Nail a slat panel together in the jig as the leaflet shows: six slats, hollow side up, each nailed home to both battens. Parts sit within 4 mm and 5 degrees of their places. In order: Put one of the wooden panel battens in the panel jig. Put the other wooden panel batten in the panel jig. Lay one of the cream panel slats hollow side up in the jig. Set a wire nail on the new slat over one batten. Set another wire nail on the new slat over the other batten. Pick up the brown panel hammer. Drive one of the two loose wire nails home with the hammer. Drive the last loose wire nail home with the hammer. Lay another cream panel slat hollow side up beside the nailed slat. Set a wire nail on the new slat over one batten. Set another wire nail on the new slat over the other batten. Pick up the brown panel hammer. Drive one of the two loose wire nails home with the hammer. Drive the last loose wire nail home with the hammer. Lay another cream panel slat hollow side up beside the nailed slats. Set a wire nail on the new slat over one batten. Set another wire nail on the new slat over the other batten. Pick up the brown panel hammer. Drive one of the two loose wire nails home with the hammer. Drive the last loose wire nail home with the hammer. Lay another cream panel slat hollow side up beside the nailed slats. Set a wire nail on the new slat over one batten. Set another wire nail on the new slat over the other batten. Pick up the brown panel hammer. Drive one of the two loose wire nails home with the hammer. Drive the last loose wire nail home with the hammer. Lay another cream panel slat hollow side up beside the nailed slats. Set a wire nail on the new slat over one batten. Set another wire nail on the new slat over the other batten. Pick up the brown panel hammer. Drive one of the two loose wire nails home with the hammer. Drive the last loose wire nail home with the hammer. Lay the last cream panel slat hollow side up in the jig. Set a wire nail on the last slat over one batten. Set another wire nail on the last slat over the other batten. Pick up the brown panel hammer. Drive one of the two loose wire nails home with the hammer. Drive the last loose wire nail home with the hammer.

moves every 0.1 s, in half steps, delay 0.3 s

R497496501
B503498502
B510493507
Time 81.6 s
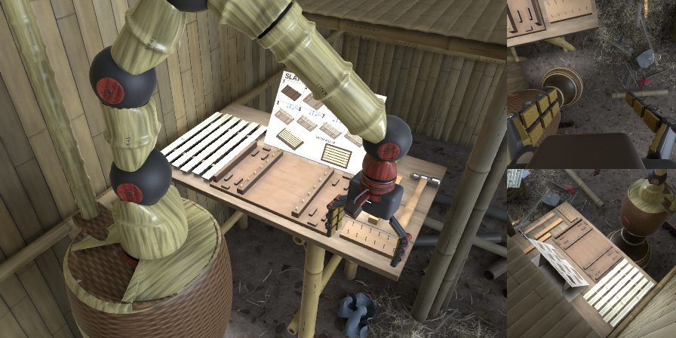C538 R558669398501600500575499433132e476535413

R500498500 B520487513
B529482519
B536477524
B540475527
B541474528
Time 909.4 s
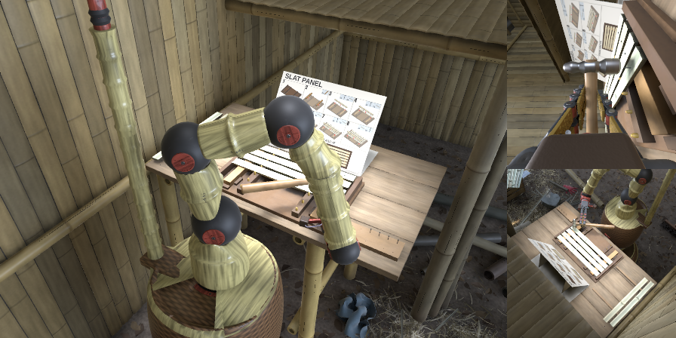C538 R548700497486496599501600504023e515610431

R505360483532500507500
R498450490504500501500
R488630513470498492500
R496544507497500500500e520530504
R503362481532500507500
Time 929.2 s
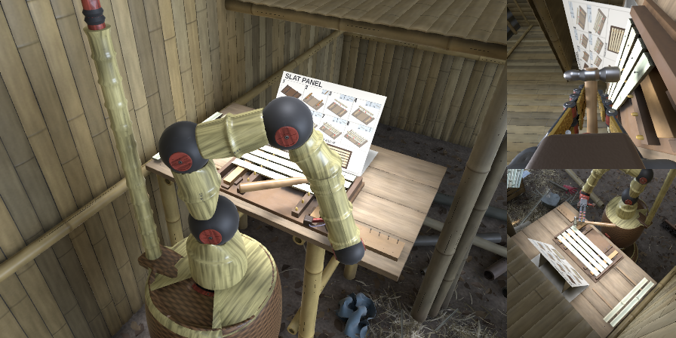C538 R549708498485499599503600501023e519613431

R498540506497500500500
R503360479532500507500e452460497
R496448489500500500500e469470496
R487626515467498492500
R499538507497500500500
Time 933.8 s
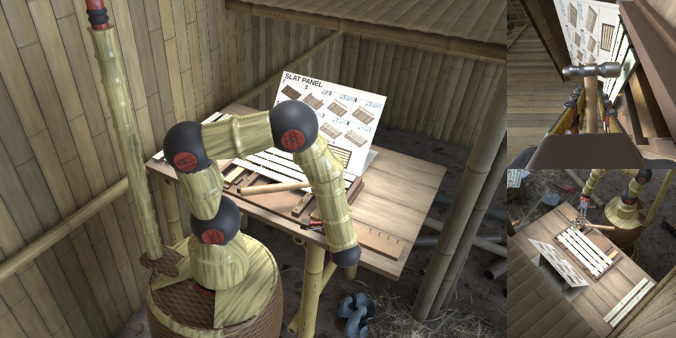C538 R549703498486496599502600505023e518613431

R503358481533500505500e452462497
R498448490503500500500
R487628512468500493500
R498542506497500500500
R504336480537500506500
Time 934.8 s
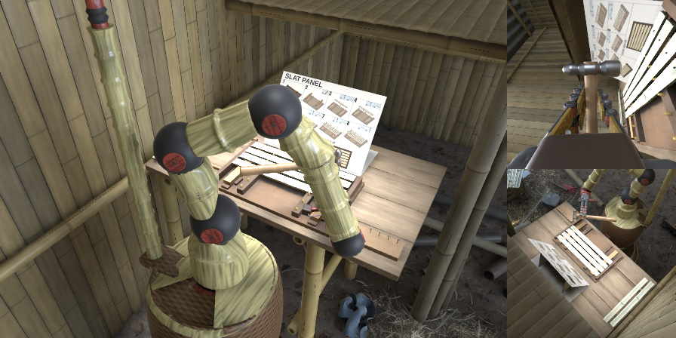C538 R547686495485485598501599515023e509604431

hold
hold
hold
hold
R496496504500502500500
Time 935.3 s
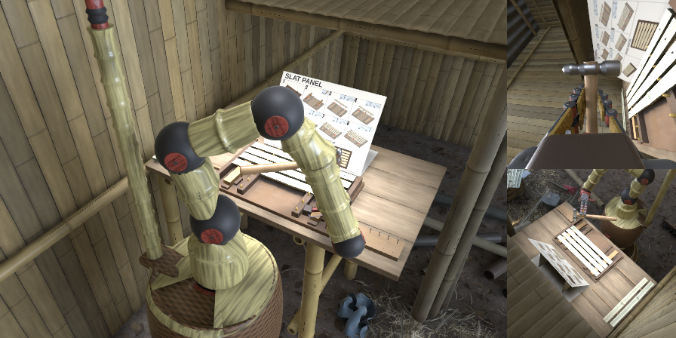C538 R548686495485483597500599517022e510605431

R495516509493502499500
R496630523467502495500
R496710529448502492500
R498552506489502498500e510522504
R499358480529500504500
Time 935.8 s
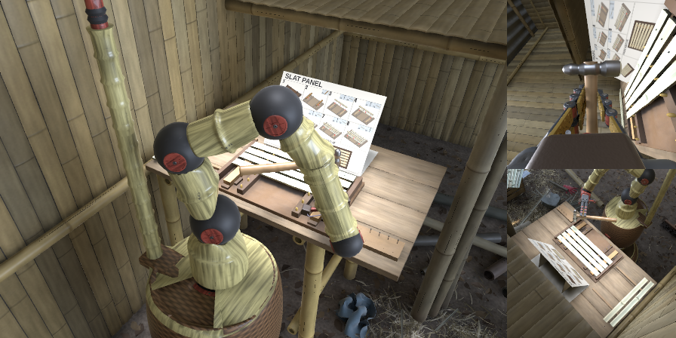C538 R548690496485488598501599512022e510604431

R495450490503500500500
R490630515470500495500
R499542507499500501500
R505362483532500507500
R496452489504500501500
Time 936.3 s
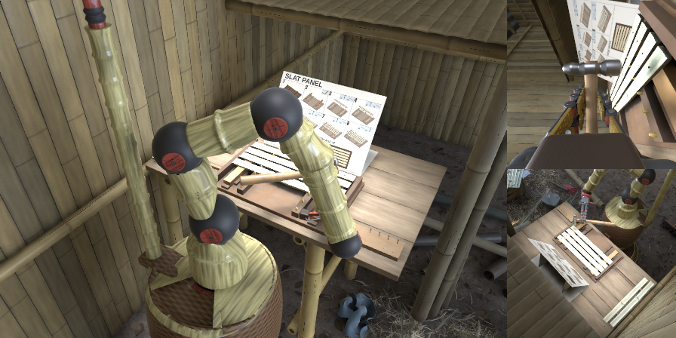C538 R547697497486497599503600503022e511606431

R487630512468500493500
R496540507497500500500
R505358483531500504500
R499448489503500500500
R487628512468498493500
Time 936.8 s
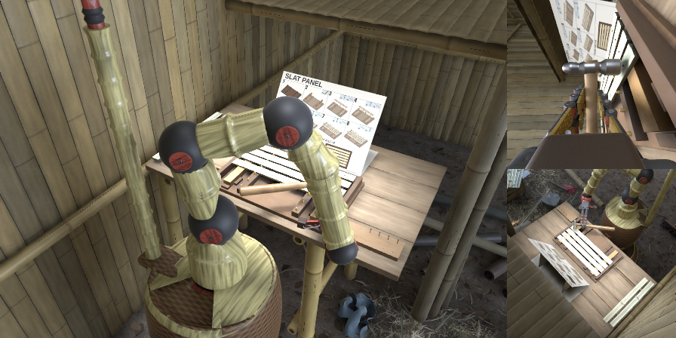C538 R546712499485503599504600498023e517611432

R496540507497500500500e513530503
R505358483533500505500
R496448489503500500500
R487628512468500493500
R498540506497500500500
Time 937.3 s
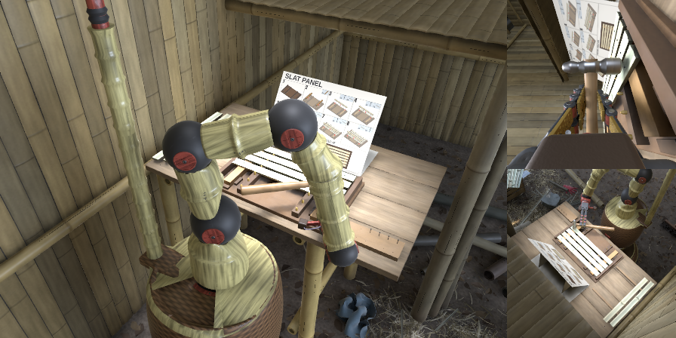C538 R547709499485499599503600501023e518613432

R505358483530500505500
R498448490501500501500
R487626512468500493500
R496540504499500501500e519530503
R503358481533500505500
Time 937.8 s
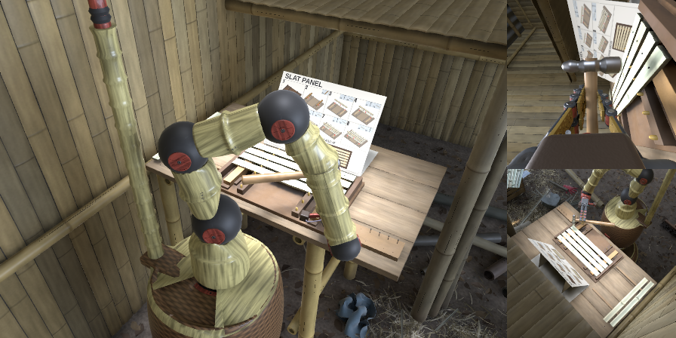C538 R547694497486493599502600507022e512607431

R496448489503500500500
R488628513468500493500
R498540506497500500500
R503360481531500504500
R496450489503500500500
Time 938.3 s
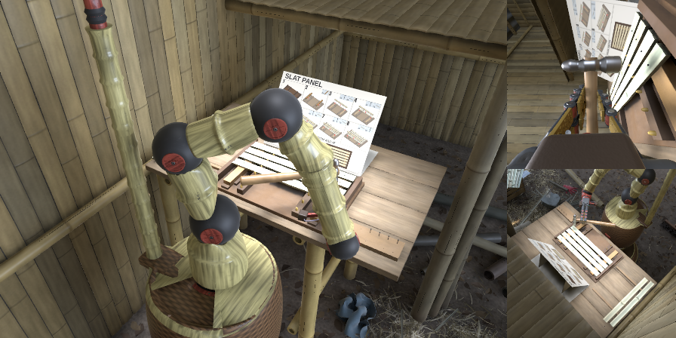C538 R545704498486500599503600500022e510606431

R487626512468498493500
R496538507497500500500
R505358483531500504500e447458496
R498450490503500500500
R487628512468500493500
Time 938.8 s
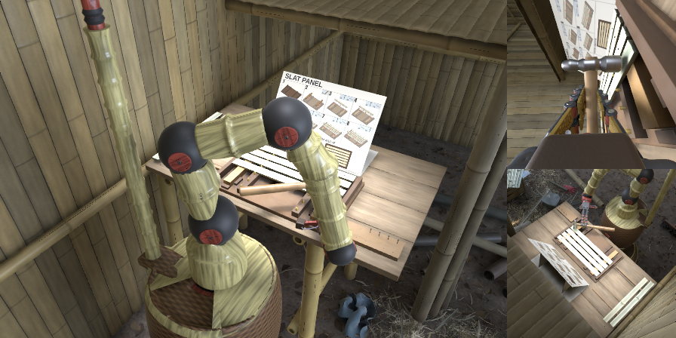C538 R545712499484503599504600498023e516611432

R495540506496500502500
R504336480536500505500
R498314472536498505500
R489412485
hold
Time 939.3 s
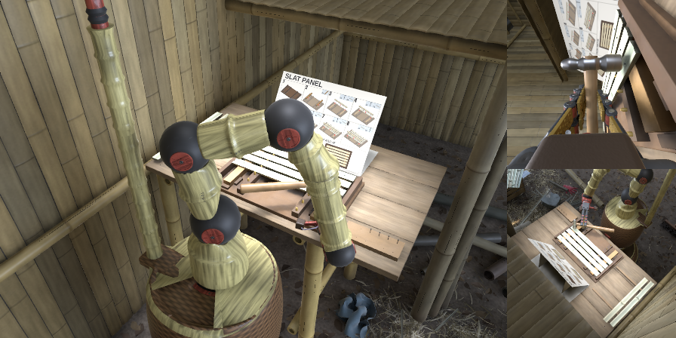C538 R546704498486497599501600504022e516612432

hold
hold
hold
hold
hold
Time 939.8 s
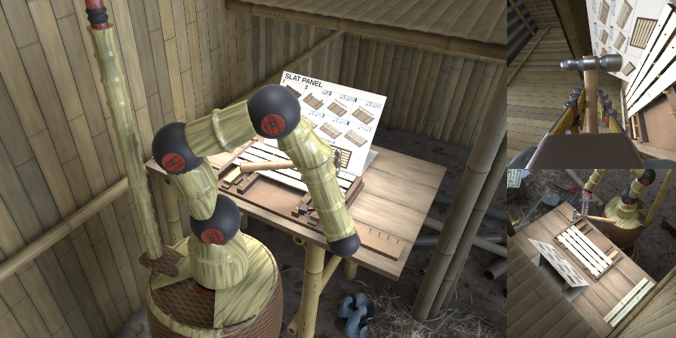C538 R546686496485484598500599516022e508604431

hold
R511498502496496496500
R526500504490494494500
R547502507481488488500
R560504510475486486500
R569504513471484485500
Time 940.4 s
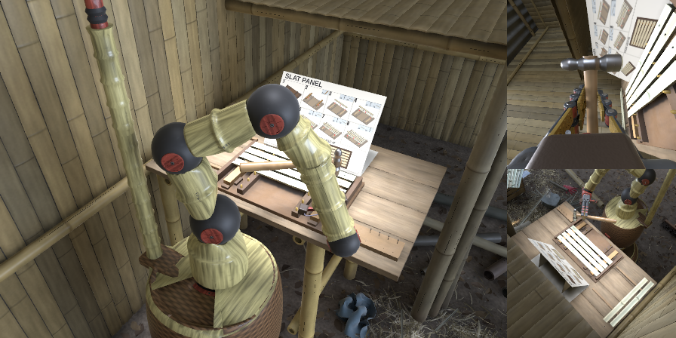C538 R545686496485485598500599515022e509604431

R572504513471486485500
R570504511471486485500
R570506511471486485500
R570506511471486485500
R570504511471484485500
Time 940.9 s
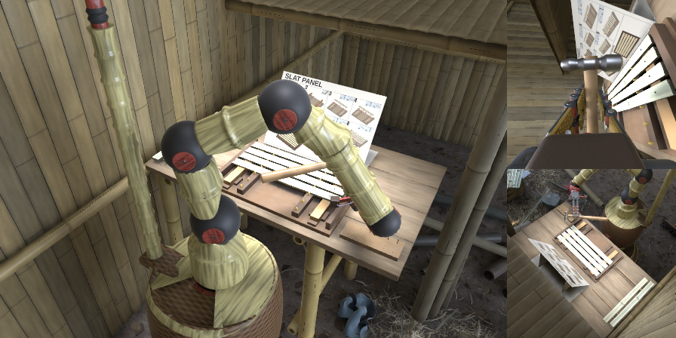C538 R562689499471510595511599493022e515602433

R569504513471484485500
R570504511472486483500
R570504511472486483500
R569504510472484483500
R569506513472484483500
